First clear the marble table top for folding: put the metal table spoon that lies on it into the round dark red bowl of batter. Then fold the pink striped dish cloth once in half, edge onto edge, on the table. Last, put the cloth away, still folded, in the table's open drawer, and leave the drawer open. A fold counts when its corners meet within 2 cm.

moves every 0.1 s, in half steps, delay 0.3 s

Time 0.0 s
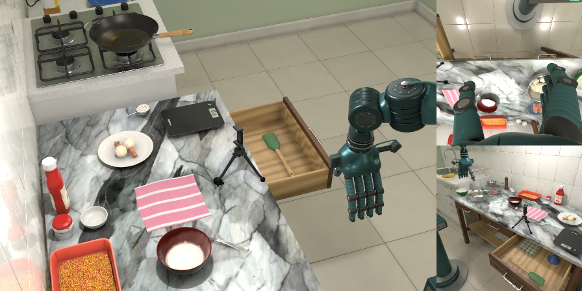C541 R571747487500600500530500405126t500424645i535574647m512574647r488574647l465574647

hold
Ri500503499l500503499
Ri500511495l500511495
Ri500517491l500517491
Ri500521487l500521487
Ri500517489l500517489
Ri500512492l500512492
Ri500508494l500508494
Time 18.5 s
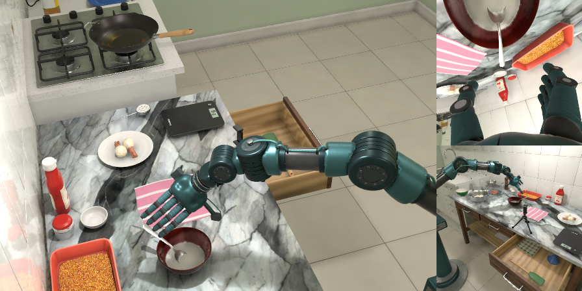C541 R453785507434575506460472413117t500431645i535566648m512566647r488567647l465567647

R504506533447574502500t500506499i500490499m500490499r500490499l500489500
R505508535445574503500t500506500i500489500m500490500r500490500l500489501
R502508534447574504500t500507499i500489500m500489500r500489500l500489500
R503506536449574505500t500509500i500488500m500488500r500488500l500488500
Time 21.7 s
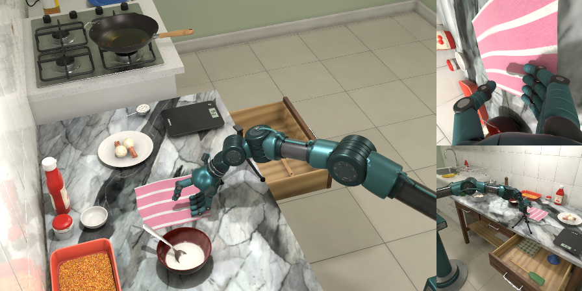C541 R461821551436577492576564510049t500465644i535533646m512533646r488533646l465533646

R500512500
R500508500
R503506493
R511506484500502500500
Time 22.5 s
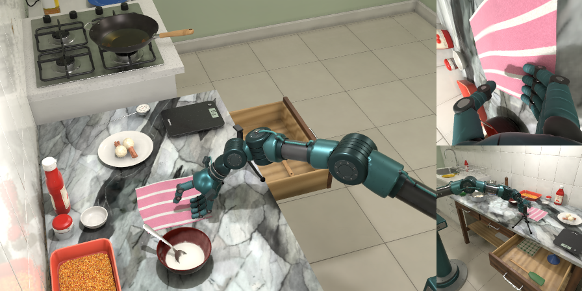C541 R463823549436577492576564509048t500465644i535532646m512531646r488532646l465531646

R554504451500524493500r500503501
R565504461499520491500l500503501
R574506479499512491500i500503500m500503500
R580506489499502491500l500503500
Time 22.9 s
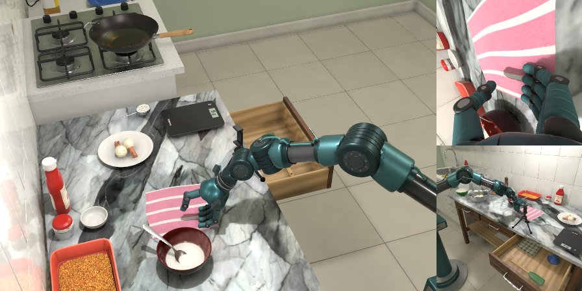C541 R469823540438579500579562500048t500465644i535532646m512532646r488532646l465532646

R580506496499494491500r500503500
R581504495499488491500m500504500
R580504489500486493500
R579504484500486496500i500503501m500503501l500503501
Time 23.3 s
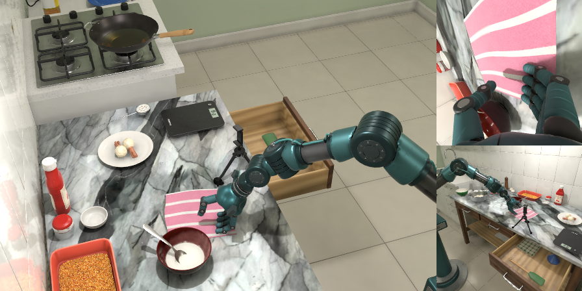C541 R486823536443582503582557496049t500465644i535532646m512532646r488532647l465532646

R579506480500488496500i500503501
R579504476500488496500l500503501
R577504472499490494500r500503501
R576504470500492496500
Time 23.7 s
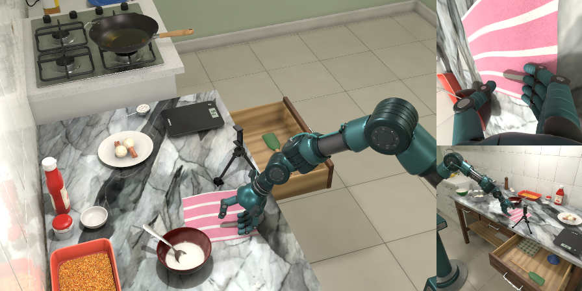C541 R500823533445583498583555503050t500465644i535533647m512533646r488533646l465533647

R574506464500494496500
R574506460r500502500l500503500
R569504460500496496500
R565504461
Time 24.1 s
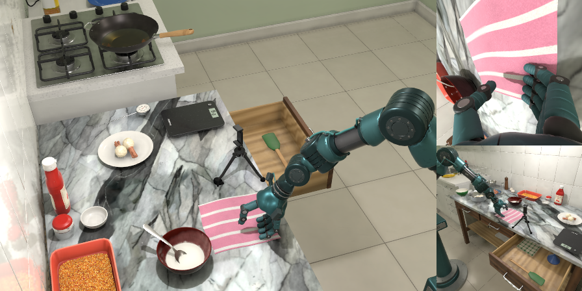C541 R517823527448585495585552508050t500465644i535533647m512533647r488533647l465533647

R554504465
R545504470i500502500m500502500
R535504476499500498500
R526504482
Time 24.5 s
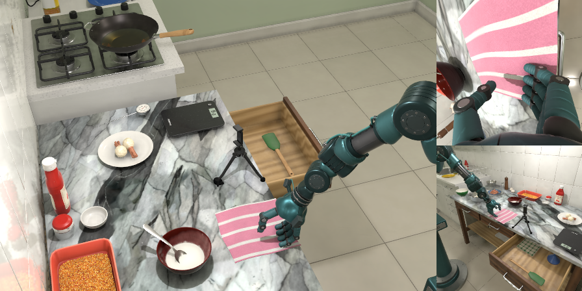C541 R529823520449586495585551510050t500465644i535533647m512533647r488534647l465533647

R516504488r500501500
hold
hold
Rl500502500
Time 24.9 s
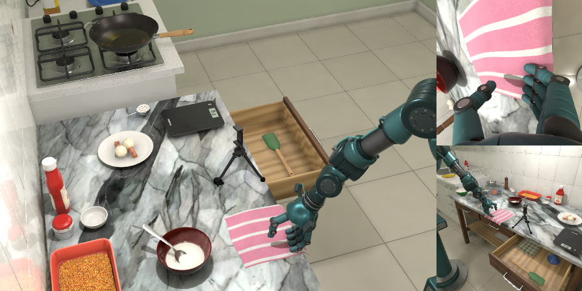C541 R535824516450586495586551510050t500465644i535533647m512533647r488534647l465533647

hold
hold
Ri500502500
R500500500r500500501
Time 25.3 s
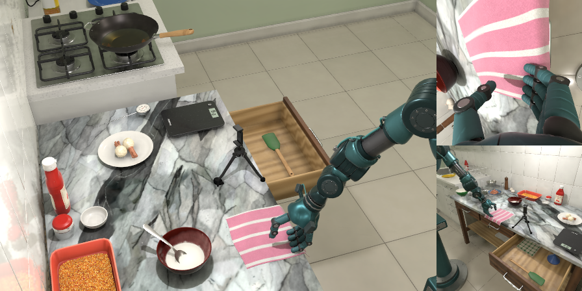C541 R536824515450586494586550510050t500465644i535533647m512533647r488534646l465533646

R504494502499498503500
R509486511500494507500i500501500m500501500
R515478521497492511500i500499500m500499500l500499500
R525480534496488516500r500499499
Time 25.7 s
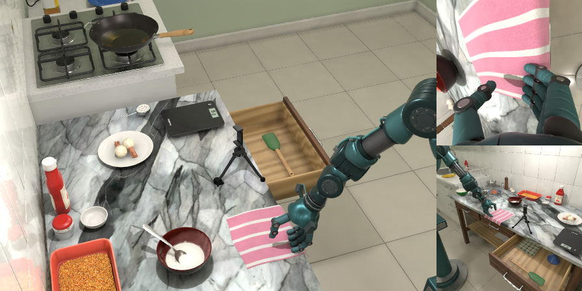C541 R536823515450586494586551510050t500465644i535534647m512534647r488534647l465534646

R536490544496486521500l500498500
R546500552495484522500i500499500
R548504555493482523500
R542514549495484522500
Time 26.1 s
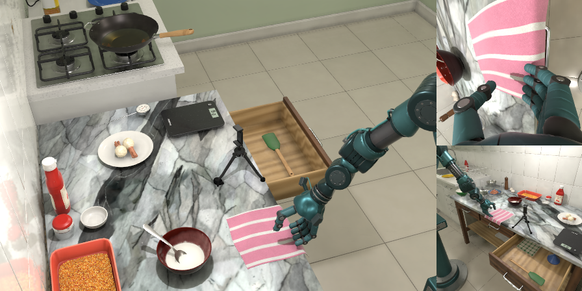C541 R540820520443581489580558515050t500465644i535534647m512534647r488533647l465534647

R531526535495490519500
R516540518495494515500
R505550509496496512500
R496552500496498509500
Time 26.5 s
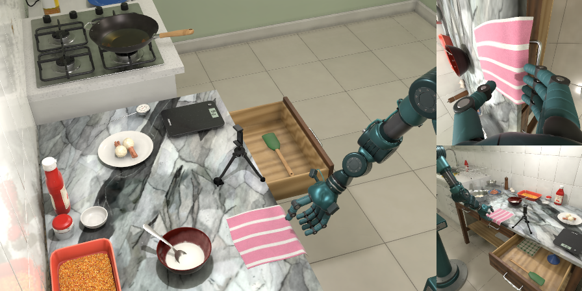C541 R549822531432570479567571521050t500465644i535533647m512534647r488533646l465533647

R488540496497500507500
R479524492
R471510492
R471502492
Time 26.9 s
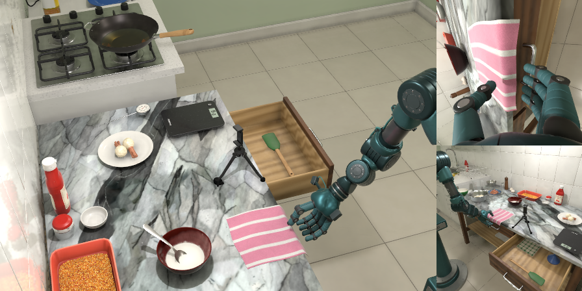C541 R549831532428565477562576520050t500465644i535533647m512534647r488533646l465533647

R477500493
R485500495
hold
R497500499
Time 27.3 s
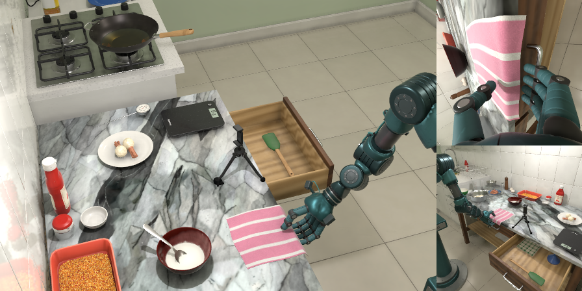C541 R544833530428565476562576520050t500465644i535533647m512534647r488533646l465533647

hold
hold
R502496499t500501500m500499500
R503490501501500502500t500504500i500498500m500498500r500499500l500498500
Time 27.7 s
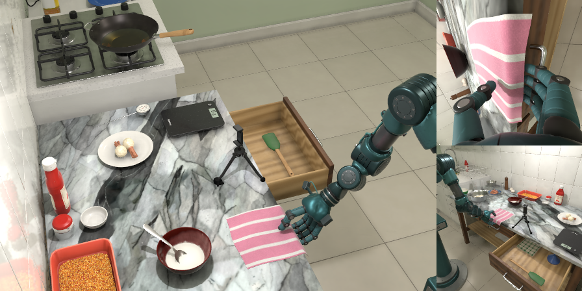C541 R542833530428565476562576520050t500465644i535533647m512534647r488533646l465533647

R503484501t500503500i500497500m500497500r500497500l500497500
R503480501t500502500i500499500m500499500r500499500l500499500
R503478501t500505500i500498500m500497500r500498500l500498500
R504478502t500503500i500497500m500497500r500498500l500497500
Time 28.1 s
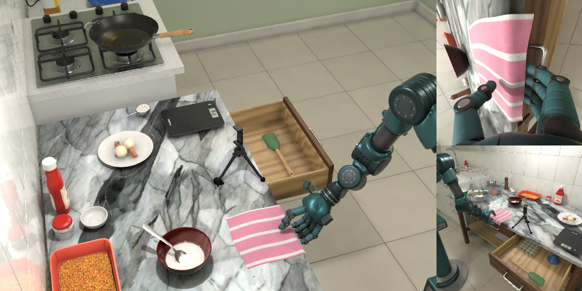C541 R543831530427564477561576520047t500467644i535532647m512532647r488532646l465532647

R504480502t500505500i500495500m500494500r500495500l500495500
R504482502t500505500i500495500m500494500r500494500l500495500
R503486501t500505500i500495500m500494500l500495500
R503488501t500505500i500495500m500494500r500496500l500495500
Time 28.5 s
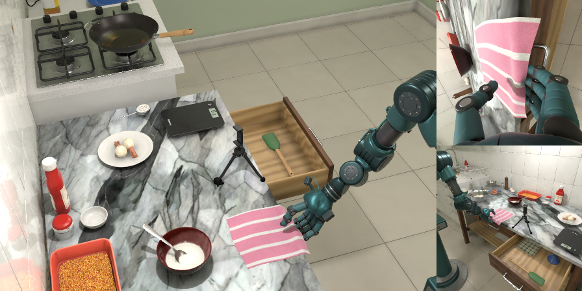C541 R543827530427564477561577520041t500470644i535529647m512529647r488529646l465529647

R504492502t500505500i500495500m500494500r500496500l500495500
R504494502t500505500i500495500m500494500r500494500l500495500
R503498501t500505500i500495500m500494500l500495500
R503502501t500505500i500495500m500494500r500495500l500495500
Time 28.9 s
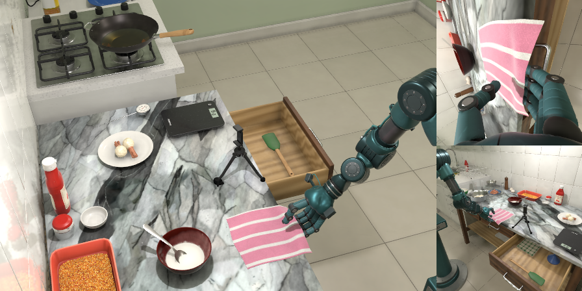C541 R544824530427564477561576520031t500474644i535524647m512523647r488524646l465524647

Rt500505500i500495500m500494500r500496500l500495500
R503504501t500505500i500495500m500494500r500496500l500495500
R503504501t500504500i500495500m500494500r500496500l500495500
Rt500504500i500495500r500496500l500495500
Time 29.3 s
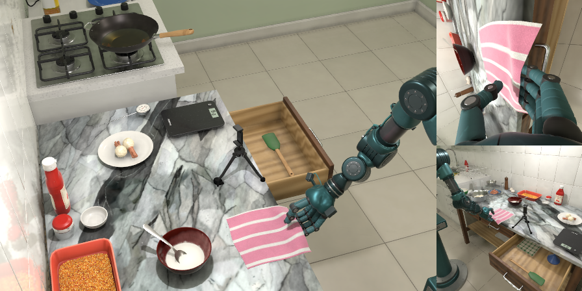C541 R545824530427564477561576520020t500479644i535518647m512516647r488519646l465518647

R500502500t500504500i500495500r500496500l500495500
Rt500504500i500495500m500497499r500496500l500495500
R500502500t500504500i500495500m500495500r500495500l500495500
Rt500504500i500495500m500494500r500495500l500495500
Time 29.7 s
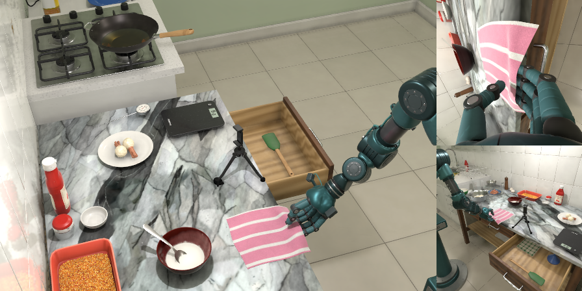C541 R545825531427564477561577520009t500484644i535512647m512510647r488514646l465512647

Rt500504500i500495500m500495500r500495500l500495500
Rt500504500i500494500m500494500r500495500l500495500
Rt500504500i500494500r500495500l500494500
Rt500505500i500495500r500495500
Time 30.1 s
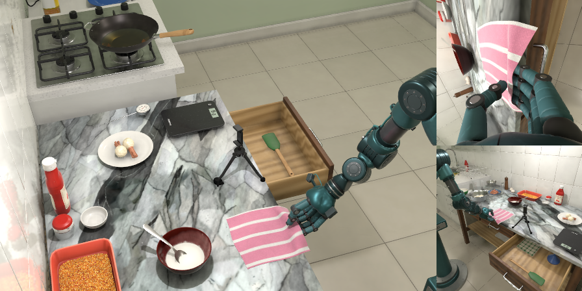C541 R545825531427564477561577520001t500487644i535507647m512505647r488509647l465507647

Rt500505500r500495500
Rt500506500
Rt500503498i500498499m500496498r500498499l500498499
Rt500507497i500498499m500495498r500496498l500497499
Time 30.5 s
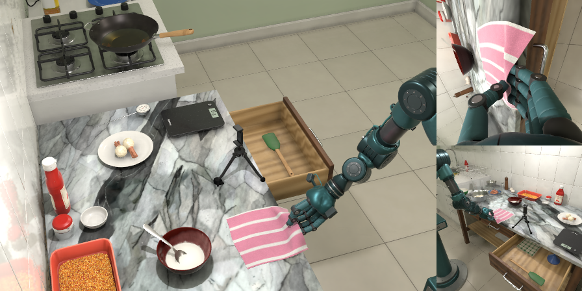C541 R545825531427564477561577520000t500489645i535501647m512503648r488504647l465502647

Rt500510495i500497498m500494497r500494497l500496498
Rt500511495m500493497
Ri500498499
hold
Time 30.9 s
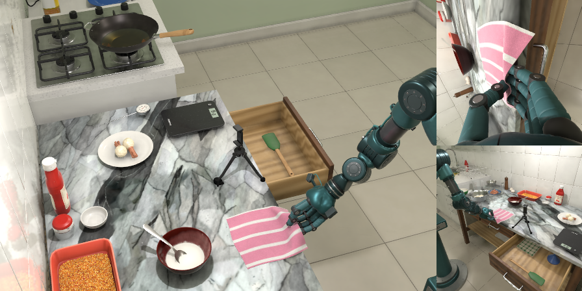C541 R545825531427564477561577520000t500490645i535499646m512503648r488504647l465499646

hold
hold
hold
hold
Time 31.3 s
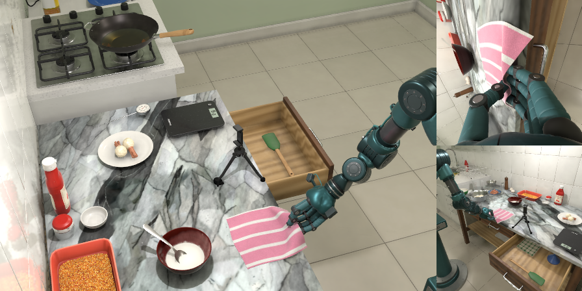C541 R545825531427564477561577520000t500490645i535497645m512503648r488504647l465497645

hold
hold
hold
hold
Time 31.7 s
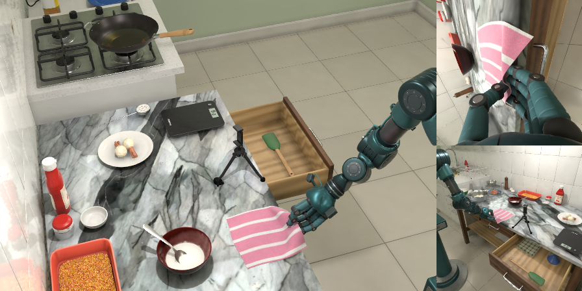C541 R545825531427564477561577520000t500490645i535497645m512503648r488504647l465497645

hold
hold
hold
hold
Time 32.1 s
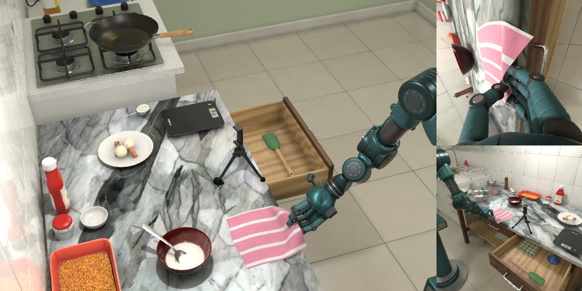C541 R545825531427564477561577520000t500490645i535497645m512503648r488504647l465497645

hold
hold
hold
hold
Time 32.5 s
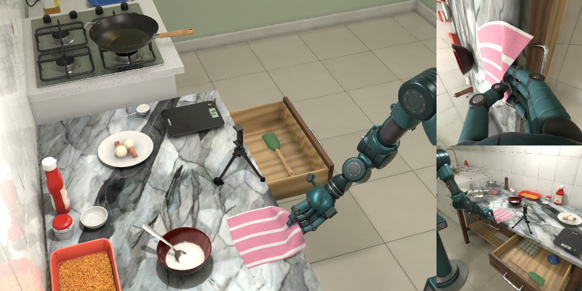C541 R545825531427564477561577520000t500490645i535497645m512503648r488504647l465497645

hold
hold
hold
hold
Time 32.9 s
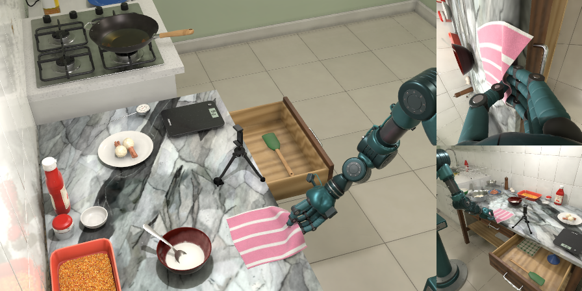C541 R545825531427564477561577520000t500491645i535497645m512503648r488504647l465497645

hold
hold
hold
hold
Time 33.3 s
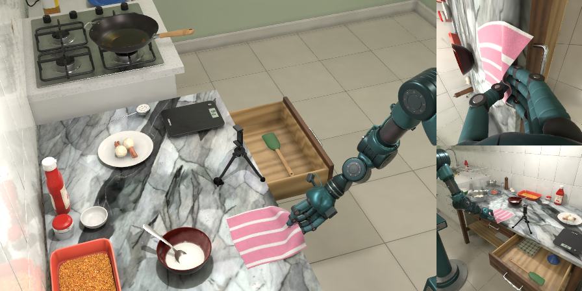C541 R545825531427564477561577520000t500491645i535497645m512503648r488504647l465497645

hold
hold
hold
hold
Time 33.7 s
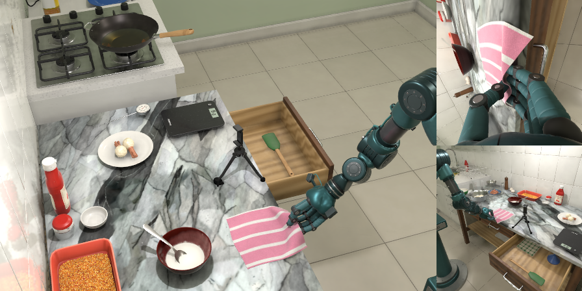C541 R545825531427564477561577520000t500491645i535497645m512503648r488504647l465497645

hold
hold
hold
hold
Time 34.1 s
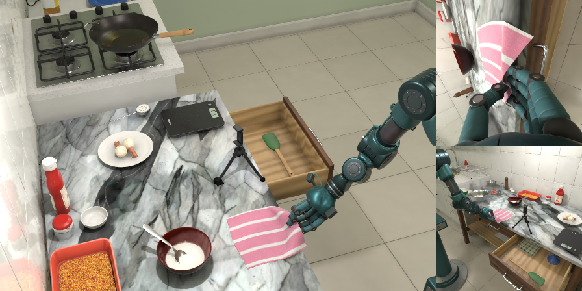C541 R545825531427564477561577520000t500491645i535497645m512503648r488504647l465497645

hold
hold
hold
hold
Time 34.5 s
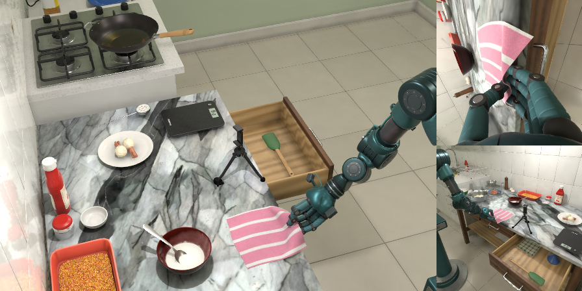C541 R545825531427564477561577520000t500491645i535497645m512503648r488504647l465497645

hold
hold
hold
hold
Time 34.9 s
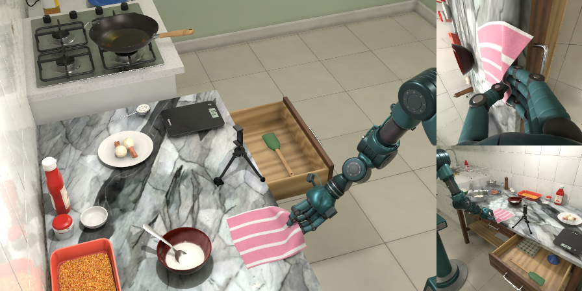C541 R545825531427564477561577520000t500491645i535497645m512503648r488504647l465497645

hold
hold
hold
hold
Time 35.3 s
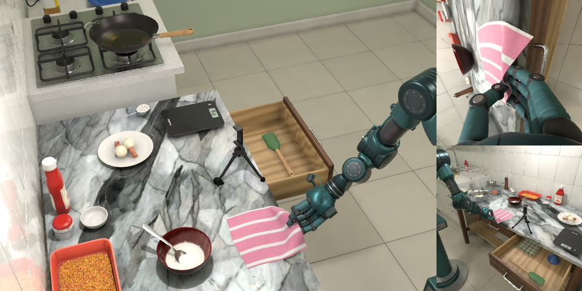C541 R545825531427564477561577520000t500491645i535497645m512503648r488504647l465497645

hold
hold
hold
hold
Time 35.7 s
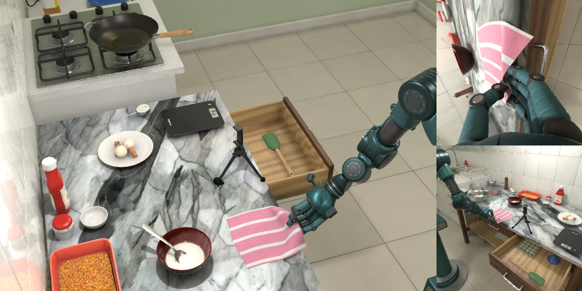C541 R545825531427564477561577520000t500491645i535497645m512503648r488504647l465497645

hold
hold
hold
hold
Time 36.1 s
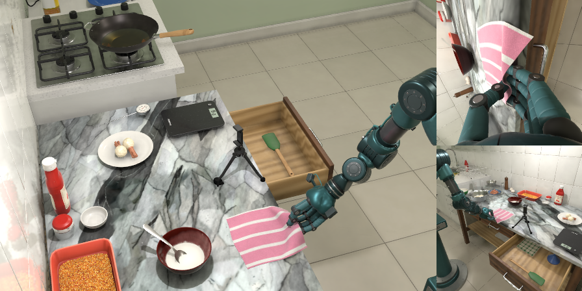C541 R545825531427564477561577520000t500491645i535497645m512503648r488504647l465497645

hold
R496498498501500495500t500510496
R491496496505500485500t500509496m500494497
R482492494509500476500
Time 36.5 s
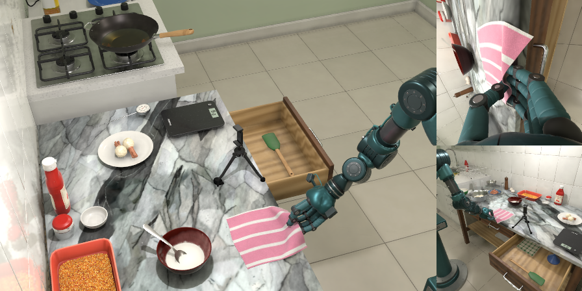C541 R545825531427564477561577520000t500491645i535497645m512503648r488504647l465497645

R477492493511502468500
R473490491510502463500
R470490490512500462500
R467492492514500461500t500508497l500500501
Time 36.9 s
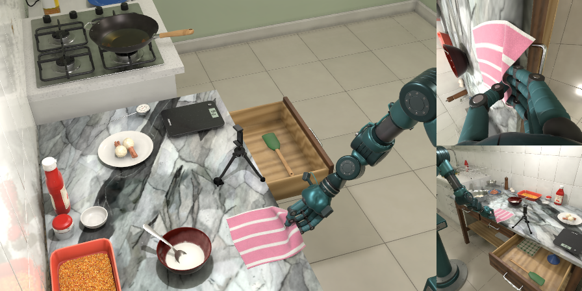C541 R542824530437575480572566523000t500491645i535497645m512503648r488504647l465497645

R463494490512500462500
R457496487512500462500r500495498
R457498487512500462500
R454498486513500464500
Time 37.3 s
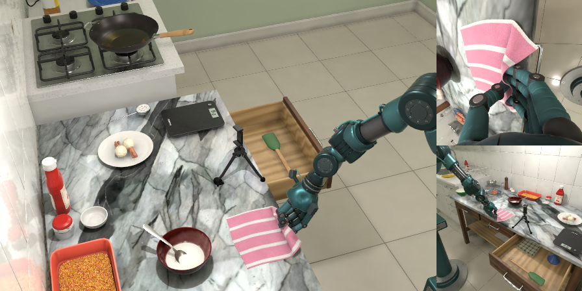C541 R536823528459590487586543528000t500491645i535497645m512503648r488504647l465497646

R454496486512500467500
R452492482510500470500
R453488484509502473500
R450490483506500480500
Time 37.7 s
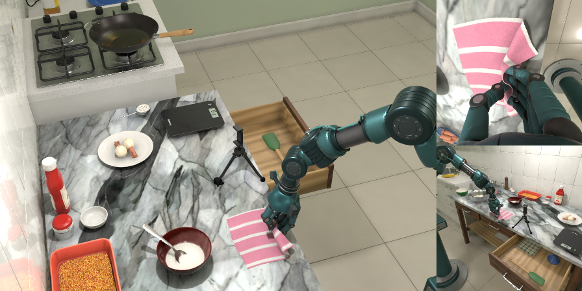C541 R527822525483598495594517530000t500491645i535497645m512503648r488505648l465497646

R449494482506500487500
R453502484503500493500
R456506485
R464512491
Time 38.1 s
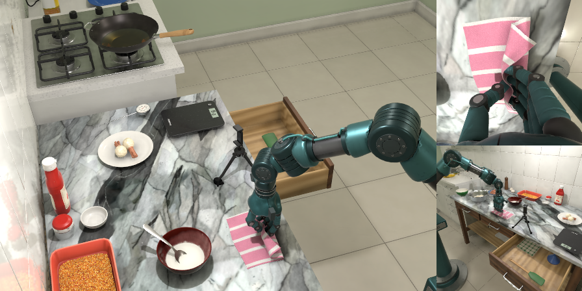C541 R519820522497600499595503530000t500491645i535497645m512503648r488505648l465497646

R469516491
R478516495
R486512497
R493506497
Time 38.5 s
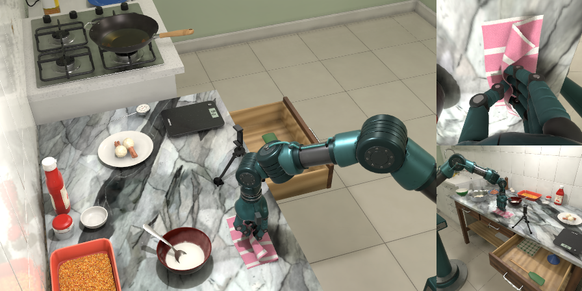C541 R511822519499600500595500530000t500491645i535497645m512503648r488505648l465497646

hold
R500500500
hold
hold
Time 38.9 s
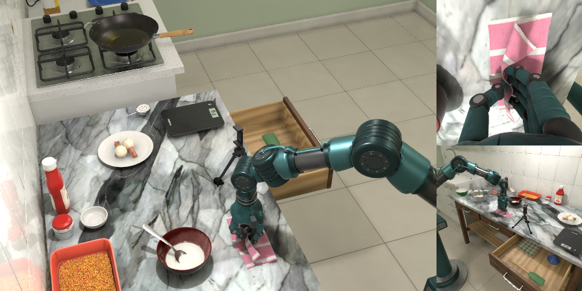C541 R508824519499600500595501530000t500491645i535497645m512503648r488505648l465497646

hold
hold
hold
hold
